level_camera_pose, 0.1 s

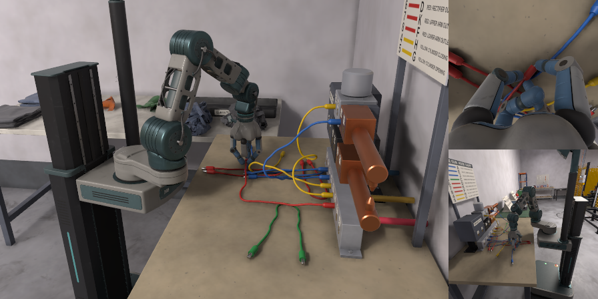R 68 577 1301, 1 100 4, 98 0 -20, 6, tips 0 -12 159, 45 0 158, 0 12 157, 23 0 98. Base. Camera 601, -1 38 93, 100 2 0
R517644575501600504598500480006t500500500i500500500m500500500r500500500 B500500500

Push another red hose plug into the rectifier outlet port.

R517645575501600503598500479000t500507498i498500500m500488494r500500501
